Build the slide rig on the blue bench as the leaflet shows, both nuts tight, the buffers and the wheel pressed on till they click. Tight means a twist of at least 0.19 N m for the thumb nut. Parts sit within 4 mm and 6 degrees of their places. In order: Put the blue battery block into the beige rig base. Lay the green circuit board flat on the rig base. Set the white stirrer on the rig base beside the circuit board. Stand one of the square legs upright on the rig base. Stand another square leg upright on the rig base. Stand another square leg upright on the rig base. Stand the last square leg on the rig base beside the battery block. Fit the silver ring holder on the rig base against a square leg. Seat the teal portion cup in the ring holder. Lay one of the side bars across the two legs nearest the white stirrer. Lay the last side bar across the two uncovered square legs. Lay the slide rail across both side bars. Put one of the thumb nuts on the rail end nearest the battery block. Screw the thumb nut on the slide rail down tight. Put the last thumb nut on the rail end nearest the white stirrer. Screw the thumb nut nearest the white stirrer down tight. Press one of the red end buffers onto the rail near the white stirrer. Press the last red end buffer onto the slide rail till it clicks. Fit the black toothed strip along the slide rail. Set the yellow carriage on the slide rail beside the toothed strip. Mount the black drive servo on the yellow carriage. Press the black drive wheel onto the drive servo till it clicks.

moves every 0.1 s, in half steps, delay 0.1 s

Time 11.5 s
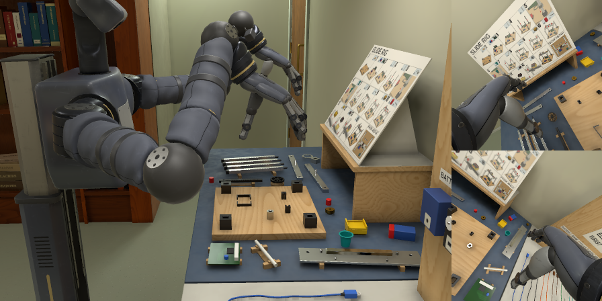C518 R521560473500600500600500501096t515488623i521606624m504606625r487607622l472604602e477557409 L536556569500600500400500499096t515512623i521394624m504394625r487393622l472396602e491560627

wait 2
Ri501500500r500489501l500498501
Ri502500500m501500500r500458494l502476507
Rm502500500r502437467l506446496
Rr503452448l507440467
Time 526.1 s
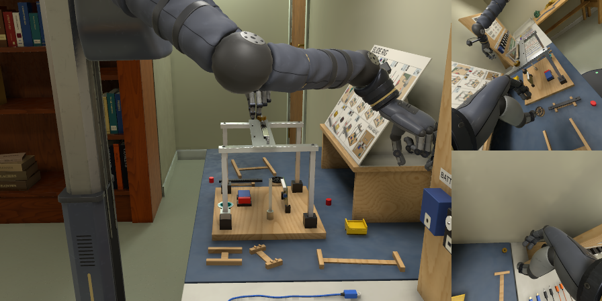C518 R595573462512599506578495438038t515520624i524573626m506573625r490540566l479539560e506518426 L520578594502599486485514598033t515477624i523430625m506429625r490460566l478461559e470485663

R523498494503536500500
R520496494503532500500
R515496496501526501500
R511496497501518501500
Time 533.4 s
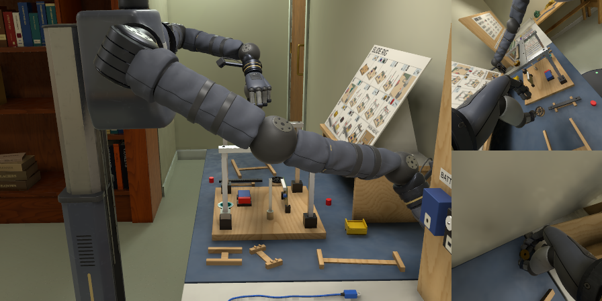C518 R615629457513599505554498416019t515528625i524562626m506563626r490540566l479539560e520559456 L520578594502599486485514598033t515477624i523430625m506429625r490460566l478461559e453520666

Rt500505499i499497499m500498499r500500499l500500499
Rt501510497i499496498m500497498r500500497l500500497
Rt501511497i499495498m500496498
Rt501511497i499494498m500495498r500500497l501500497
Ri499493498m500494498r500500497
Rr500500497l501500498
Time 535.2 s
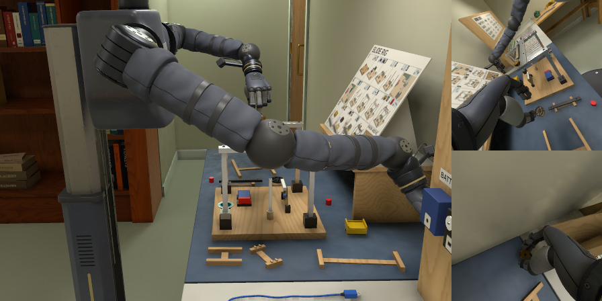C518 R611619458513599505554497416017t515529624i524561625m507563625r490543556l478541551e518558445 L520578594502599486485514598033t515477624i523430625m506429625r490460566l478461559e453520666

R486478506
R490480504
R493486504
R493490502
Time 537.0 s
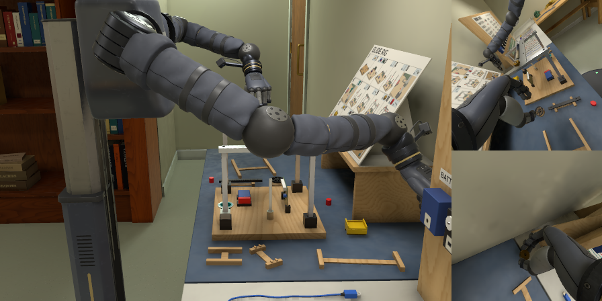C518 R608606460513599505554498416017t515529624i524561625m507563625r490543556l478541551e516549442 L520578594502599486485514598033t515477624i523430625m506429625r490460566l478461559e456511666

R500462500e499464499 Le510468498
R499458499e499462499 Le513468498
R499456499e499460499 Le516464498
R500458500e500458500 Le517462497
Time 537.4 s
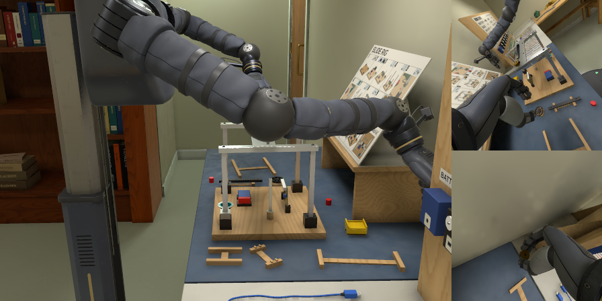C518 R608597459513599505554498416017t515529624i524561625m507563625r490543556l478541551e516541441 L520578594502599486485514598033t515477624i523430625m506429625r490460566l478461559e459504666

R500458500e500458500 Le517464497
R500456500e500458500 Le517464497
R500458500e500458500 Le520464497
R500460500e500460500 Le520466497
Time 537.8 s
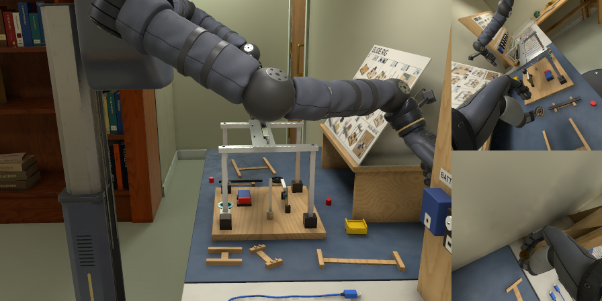C518 R608587459513599505554498416017t515529624i524561625m507563625r490543556l478541551e516531441 L520578594502599486485514598033t515477624i523430625m506429625r490460566l478461559e463496665

R500462500e500462500 Le518468495
R500466500e500462500 Le518470495
R500470500e499464501 L500498500e518472495
R500472500e499468501 Le515474496
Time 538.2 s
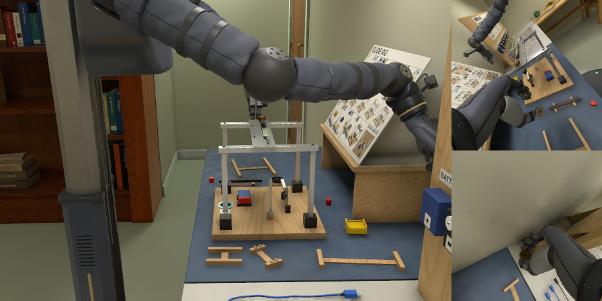C518 R608580459513599505554498416017t515529624i524561625m507563625r490543556l478541551e516523441 L520578594502599486485514598033t515477624i523430625m506429625r490460566l478461559e467489664

R499478501e499474501 Le513480496
R499482501e500482500
R500488500e500488500 L500498500
R500492500
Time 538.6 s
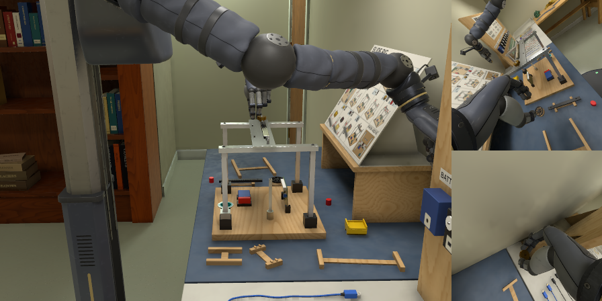C518 R608576460513599505554498416017t515529624i524561625m507563625r490543556l478541551e516519442 L520578594502599486485514598033t515477624i523430625m506429625r490460566l478461559e469486663

hold
hold
hold
R493494502500492500500t502511497i499495498l500501500
R485490504500484500500
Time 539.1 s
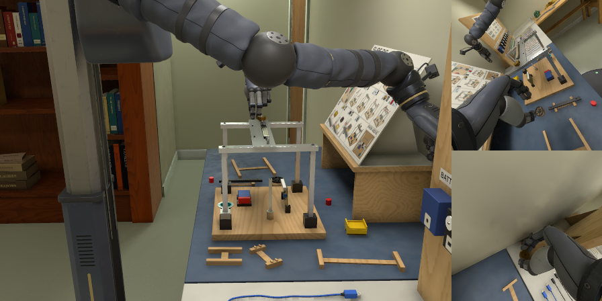C518 R608576460513599505554498416017t515529624i524561625m507563625r490543556l478541551e516519440 L520578594502599486485514598033t515477624i523430625m506429625r490460566l478461559e469486663

R473490505501476501500
R466488506500468503500
R465484508499464501500
R465484510499464501500
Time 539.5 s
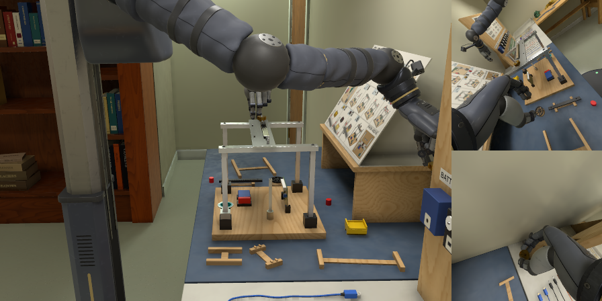C518 R602573461510599507570498429017t516530624i524561625m507563625r490543556l478542551e510519430 L520578594502599486485514598033t515477624i523430625m506429625r490460566l478461559e469486663

R465484510500464503500
R465482510500464503500
R465482510500464503500
R463484512500464503500e473480459
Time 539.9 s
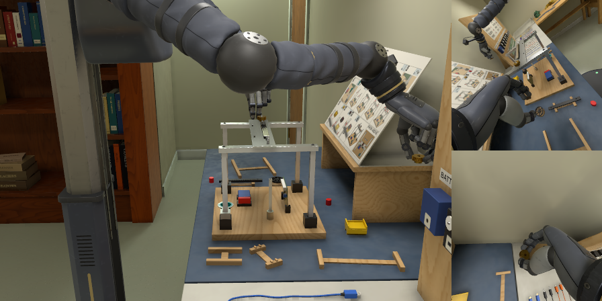C518 R595570463507599509585498448017t516530624i524561625m507563625r490543556l478542551e505518423 L520578594502599486485514598033t515477624i523430625m506429625r490460566l478461559e469486663

R463484509500464503500e474478461
R465484508501464501500e474480464
R466486509501464501500
R468486510500464503500
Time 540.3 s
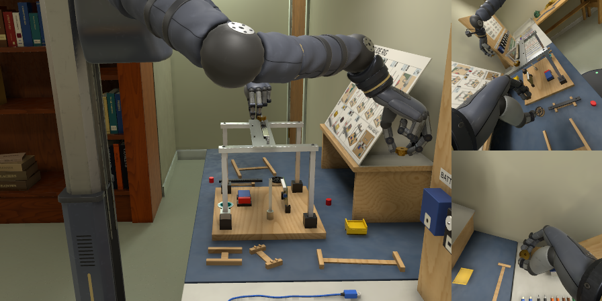C518 R586566466503599510597500476017t516530624i524561625m507563625r490543556l478542551e498513413 L520578594502599486485514598033t515477624i523430625m506429625r490460566l478461559e469486663

R468490510500464503500
R466492509500464500500
R465494510500464500500
R466494512500464500500t500511497i500495499
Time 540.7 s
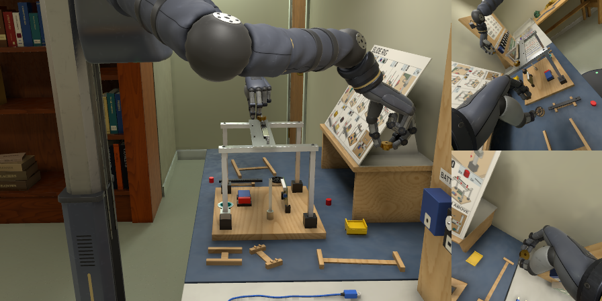C518 R580564468500600510600500500017t516530624i524561625m507563625r490543556l478542551e495510409 L520578594502599486485514598033t515477624i523430625m506429625r490460566l478461559e469486663

R466494512501464501500
R466494512501464501500
R469492512500464500500
R469492509500464500500
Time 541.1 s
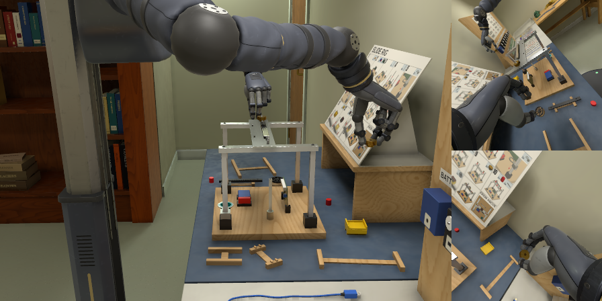C518 R571563471497600509595500531017t516530624i525561625m507563625r490543556l478542551e490506404 L520578594502599486485514598033t515477624i523430625m506429625r490460566l478461559e469486663

R469490509501464501500
R468490508501464501500
R468492510500464500500e493482490
R468494510500464500500
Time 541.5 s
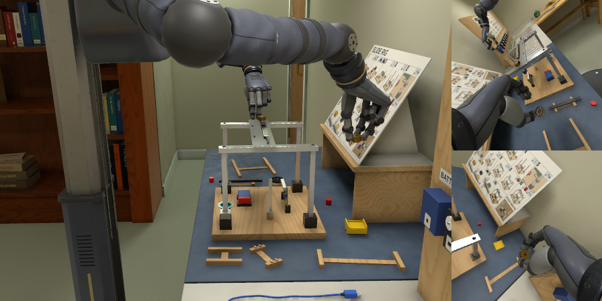C518 R564561473494599508583501555017t516530624i525561625m507563625r490543556l478542551e488503402 L520578594502599486485514598033t515477624i523430625m506429625r490460566l478461559e469486663

R468494510500464500500
R466496512501464501500
R466494512501464501500
R468492510500464500500
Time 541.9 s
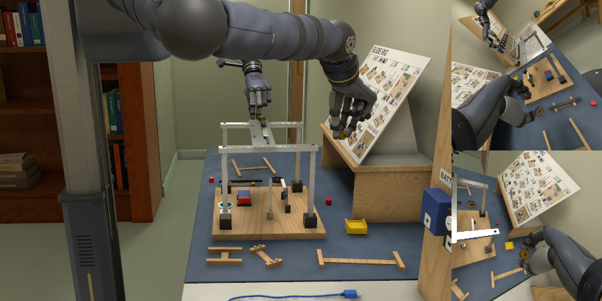C518 R557560475492599507565500576017t516530624i525561625m507563625r490543556l478542551e487502401 L520578594502599486485514598033t515477624i523430625m506429625r490460566l478461559e469486663

R470496513500464500500
R472500517501464501500
R472502520501464501500
R473502522503464500500
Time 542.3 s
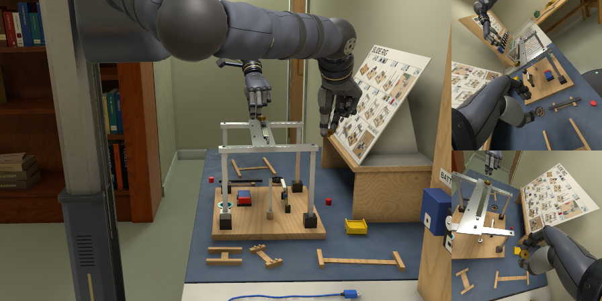C518 R550559478491599504542500591017t516530624i525561625m507563625r490543556l478542551e488503402 L520578594502599486485514598033t515477624i523430625m506429625r490460566l478461559e469486663

R473502524503464500500
R472500526501464501500
R472498523501464501500
R472498520501464501500
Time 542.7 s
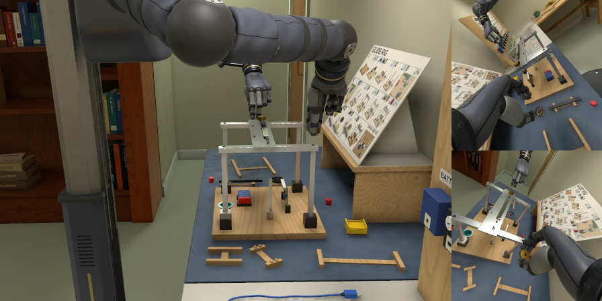C518 R544560483489599503516499599017t516530624i525561625m507563625r490543556l478542551e491505405 L520578594502599486485514598033t515477624i523430625m506429625r490460566l478461559e469486663

R471498522501464501500
R469496523501464501500e521502515
R471498522501464501500e521500515
R471498522501464501500
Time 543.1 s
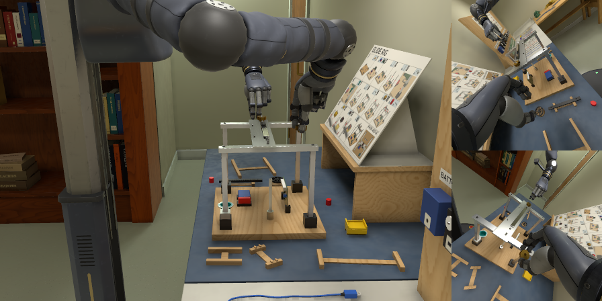C518 R537559488488599501488497599017t516530624i525561625m507563625r490543556l478542551e495506408 L520578594502599486485514598033t515477624i523430625m506429625r490460566l478461559e469486663

R471502522501464501500
R472502520501466501500
R472502520501466501500
R472500520503464500500
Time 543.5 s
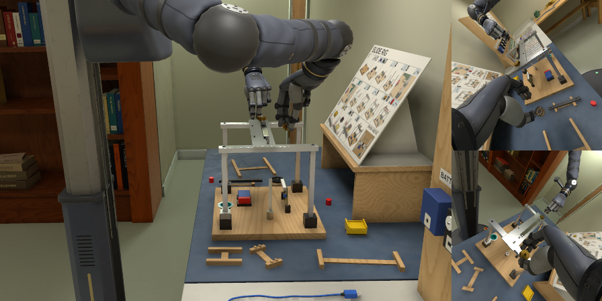C518 R531559492488599499462496593017t516530624i525561625m507563625r490543556l478542551e500508412 L520578594502599486485514598033t515477624i523430625m506429625r490460566l478461559e469486663

R472506520503464500500
R473512522501464501500
R475518520500468500500
R476518516500474500500
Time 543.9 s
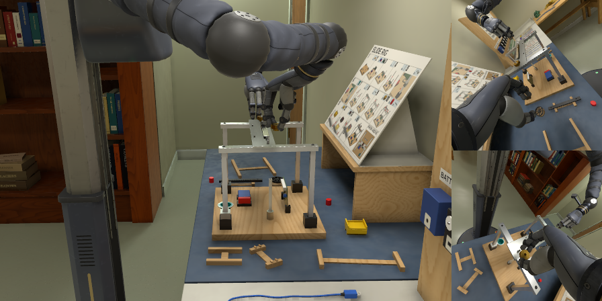C518 R525561497488599497439495579017t516530624i525561625m507563625r490543556l478542551e504511418 L520578594502599486485514598033t515477624i523430625m506429625r490460566l478461559e469486663

R482516510501482501500
R490510507501488501500
R494504503500494500500
hold
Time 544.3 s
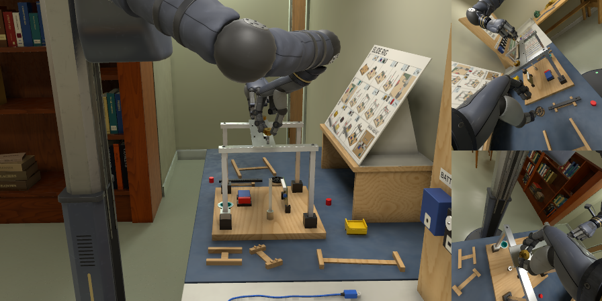C518 R522564499488599496429494570017t516530624i525561625m507563625r490543556l478542551e506513421 L520578594502599486485514598033t515477624i523430625m506429625r490460566l478461559e469486663

hold
hold
R501500501
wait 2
R500502500
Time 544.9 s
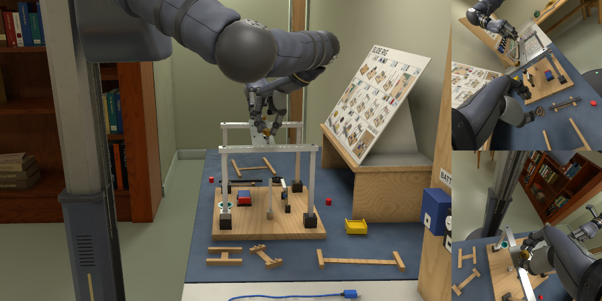C518 R522564499488599496429494570017t516530624i525561625m507563625r490543556l478542551e506513421 L520578594502599486485514598033t515477624i523430625m506429625r490460566l478461559e469486663

R501502501
hold
R501500499
hold
hold
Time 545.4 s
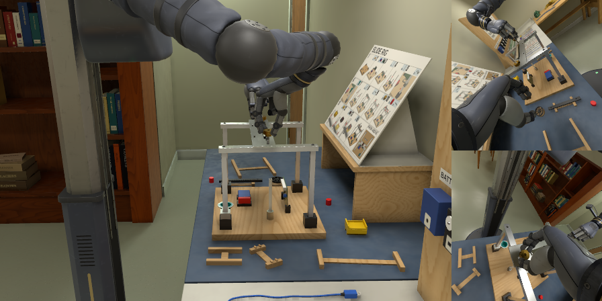C518 R522565499488599496429494570017t516530624i525561625m507563625r490543556l478542551e506513421 L520578594502599486485514598033t515477624i523430625m506429625r490460566l478461559e469486663

R499500499
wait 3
R501502501
R500504500
hold
R499504499
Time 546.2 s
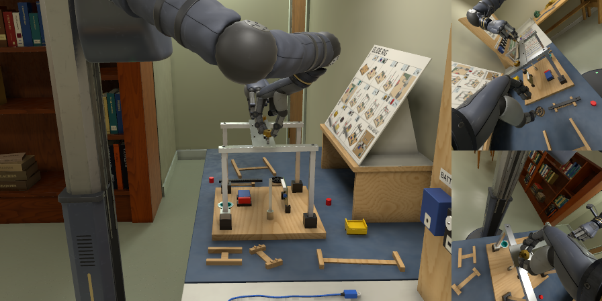C518 R522565499488599496429494570017t516530624i525561625m507563625r490543556l478542551e506514421 L520578594502599486485514598033t515477624i523430625m506429625r490460566l478461559e469486663

hold
R499504501
R499504501
hold
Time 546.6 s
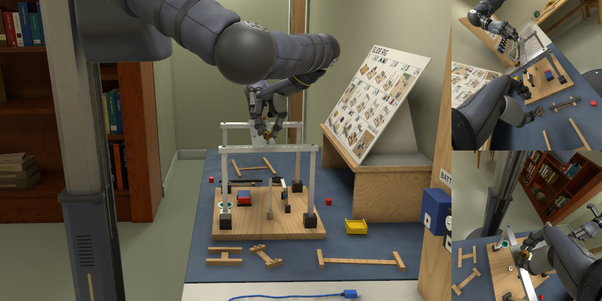C518 R522566499488599496429494570017t516530624i525561625m507563625r490543556l478542551e505514421 L520578594502599486485514598033t515477624i523430625m506429625r490460566l478461559e469486663

R500502500
hold
R501502501
hold
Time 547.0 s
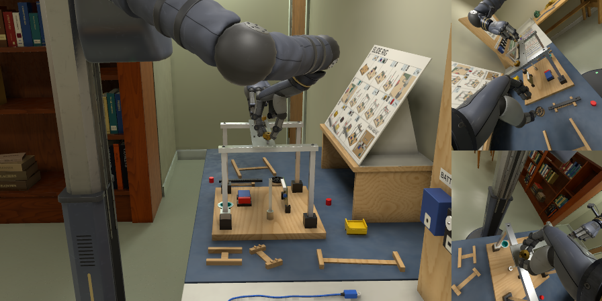C518 R522567499488599496429494570017t516530624i525561625m507563625r490543556l478542551e506514421 L520578594502599486485514598033t515477624i523430625m506429625r490460566l478461559e469486663

Rt502511497i498495498
hold
hold
hold
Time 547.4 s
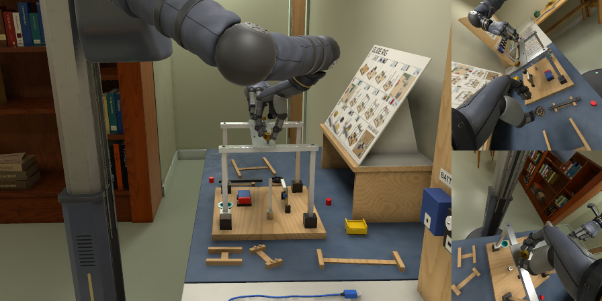C518 R522567499488599496429494570017t517530624i524561625m507563625r490543556l478542551e506514422 L520578594502599486485514598033t515477624i523430625m506429625r490460566l478461559e469486663

R500502500
hold
R499504499
R500504497
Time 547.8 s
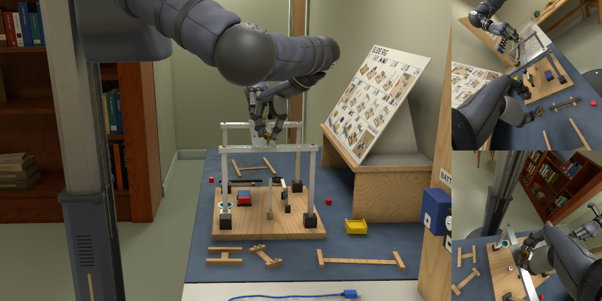C518 R522567499488599496429494570017t517530624i524561625m507563625r490543556l478542551e505514422 L520578594502599486485514598033t515477624i523430625m506429625r490460566l478461559e469486663

R501504499t500511497i499494499
R501504499
R499506499
R499504499
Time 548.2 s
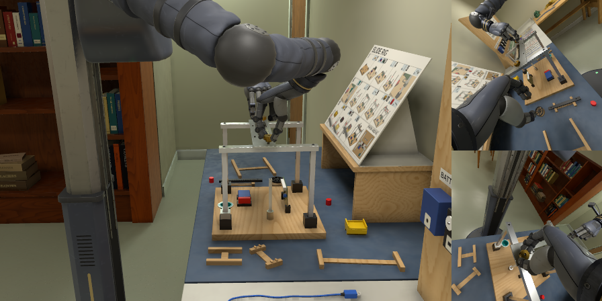C518 R522568499488599496429494570017t517530624i524561626m507563625r490543556l478542551e505515422 L520578594502599486485514598033t515477624i523430625m506429625r490460566l478461559e469486663

R500502500e504494499
R501504499
hold
hold
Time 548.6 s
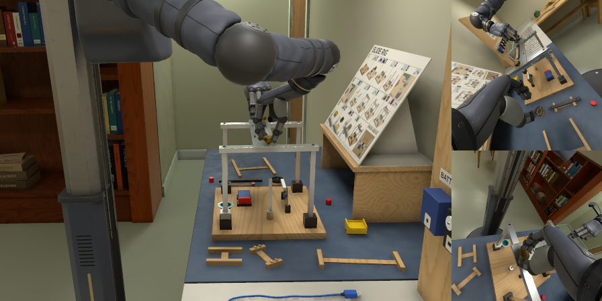C518 R522569499488599496429494570017t517530624i524561626m507563625r490543556l478542551e506514421 L520578594502599486485514598033t515477624i523430625m506429625r490460566l478461559e469486663

R499504499500508500500t499512497
R499502499500516500500t500513497i499493498m499494498
R500502497500526500500t500513496m499493498
R501502499500534500500
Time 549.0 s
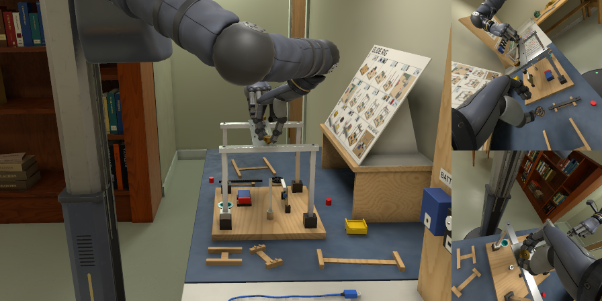C518 R522569499488599497435494576016t515530624i524560626m506563625r490543556l478542551e503514419 L520578594502599486485514598033t515477624i523430625m506429625r490460566l478461559e469486663

R499502499500536500500
R499502499500536500500m500492497
R500502497500538500500
R499502499500538500500
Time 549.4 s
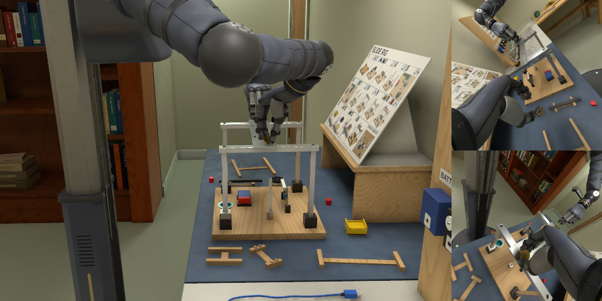C518 R522569499488599500457494590016t515530624i524560626m506563626r490543556l478542551e497514413 L520578594502599486485514598033t515477624i523430625m506429625r490460566l478461559e469486663

R499502499500538500500
R500502497500538500500 L500500500
R500502497500536500500
R499504499501536499500t503513497
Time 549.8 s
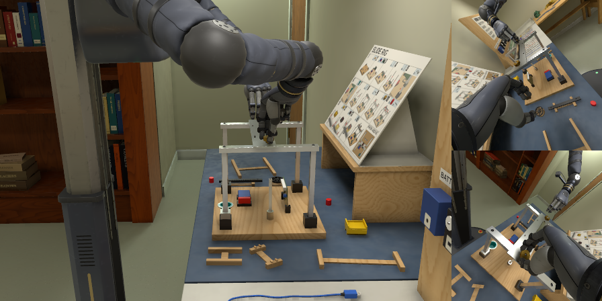C518 R522569499488599503484495599016t515530624i524560626m506563626r490543556l478542551e491512408 L520578594502599486485514598033t515477624i523430625m506429625r490460566l478461559e469486663

R497502500501538499500e474488478
R499502499500538500500
R499504499499536501500
R499504499500536500500
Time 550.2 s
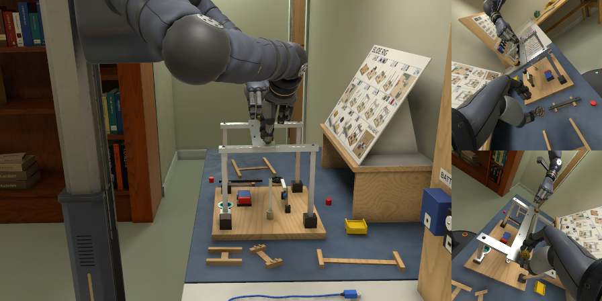C518 R522569499490599507512494599016t516530624i524560626m506563626r490543556l478542551e486510404 L520578594502599486485514598033t515477624i523430625m506429625r490460566l478461559e469486663

R499502499500538500500
R499502499500538500500
R499504499500536500500
R500504497500536500500
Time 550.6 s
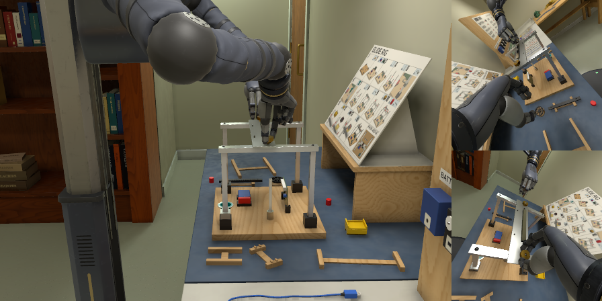C518 R522569499492599509538494592016t516530624i524560626m506563625r490543556l478542551e482510401 L520578594502599486485514598033t515477624i523430625m506429625r490460566l478461559e469486663

R499504499500538500500
R497504497500538500500
R497504497500536500500
R499504499499536501500
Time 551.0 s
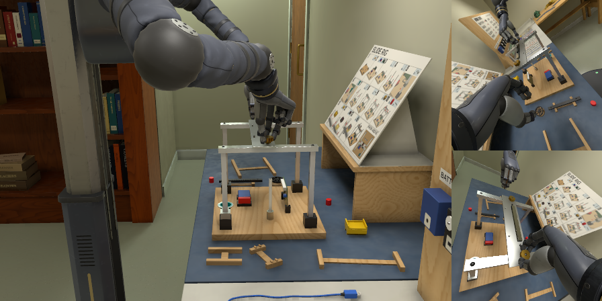C518 R522569499495599512562494578016t516531624i524560626m506563625r490543556l478542551e477513401 L520578594502599486485514598033t515477624i523430625m506429625r490460566l478461559e469486663

R500504500497538500500
R501502499499538499500
R501502499500538500500
R499502499500538500500
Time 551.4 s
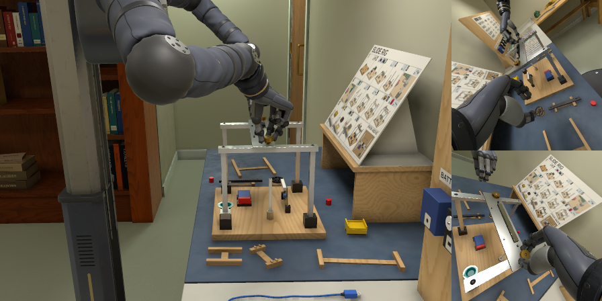C518 R522569499498599512581494558016t516531624i524560626m506563625r490543556l478542551e474519403 L520578594502599486485514598033t515477624i523430625m506429625r490460566l478461559e469486663

R497502500499538501500
R500504500499536501500e499534524
R500504500500536500500e500534525
R500504500499538499500e499540530
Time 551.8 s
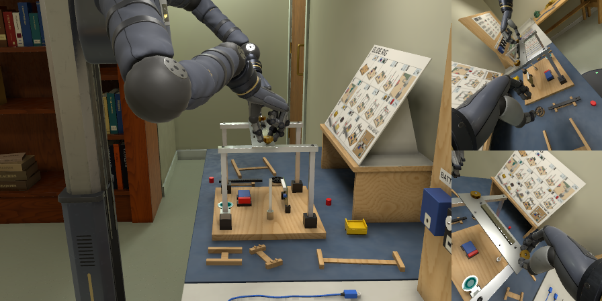C518 R522569499501599513594494534016t516531624i524560626m506563625r490543556l478542551e473527407 L520578594502599486485514598033t515477624i523430625m506429625r490460566l478461559e469486663

R499502501499538499500
R497502500499536501500
R497502500499536501500
R499502501499538501500
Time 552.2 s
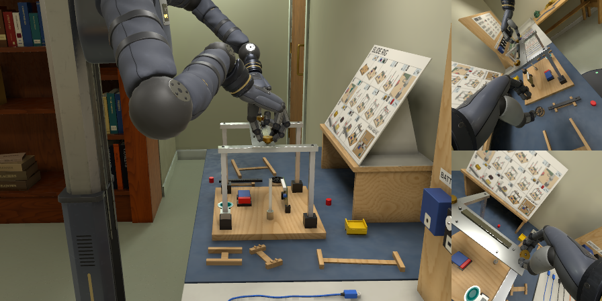C518 R522569499505599512599494510016t516531624i524560626m506563625r490543556l478542551e473533413 L520578594502599486485514598033t515477624i523430625m506429625r490460566l478461559e469486663

R500502500500538500500t500513496
R500502500500536500500
R500502500499536501500
R500502503499536501500
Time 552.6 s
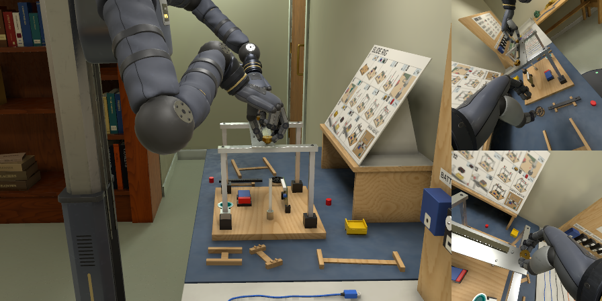C518 R522569499508599510598494479016t516531624i524560626m506563626r490543556l478542551e473544425 L520578594502599486485514598033t515477624i523430625m506429625r490460566l478461559e469486663

R500502503497536500500e508530552
R500502503499538499500e506528551
R503500503500536500500e487536560
R503500503500534500500e428562594
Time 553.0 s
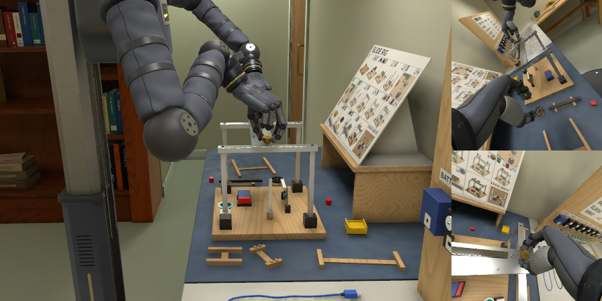C518 R522569500511599507588494453016t515531624i524560626m506563626r490543556l478542551e472551437 L520578594502599486485514598033t515477624i523430625m506429625r490460566l478461559e469486663

R499502499500528500500e411558597
R494502497499522501500e437534570
R497502497497512500500e474512536
hold
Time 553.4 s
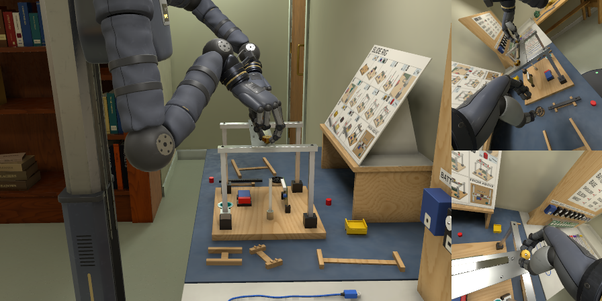C518 R522569500511599505577495437016t515531624i524560626m506563626r490543556l478542551e459560452 L520578594502599486485514598033t515477624i523430625m506429625r490460566l478461559e469486663

hold
R501502499
hold
hold
